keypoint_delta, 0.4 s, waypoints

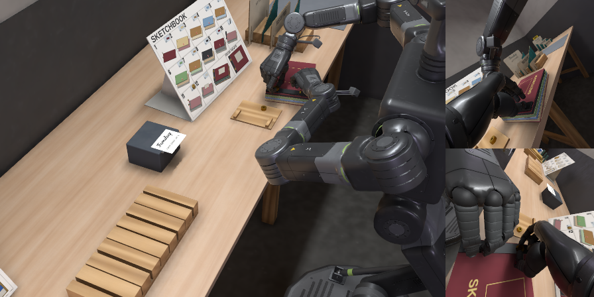R 175 975 1405, 0 100 -1, -63 -1 -78, 5, tips 14 33 107, 18 59 108, 7 45 63, -10 43 56, -22 42 51. L 270 953 1384, -11 82 57, 15 58 -80, 4, tips 15 -38 124, 21 -56 126, 4 -57 125, -12 -57 122, -28 -59 109. Base. Camera 1016, 0 66 75, 100 0 0

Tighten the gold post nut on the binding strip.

R500502500502500504497500497t500498500i500502500m500500500r500500500l500500500 L499502500502506493500497506t500508501i500500500m500501501l500499500 B500500500
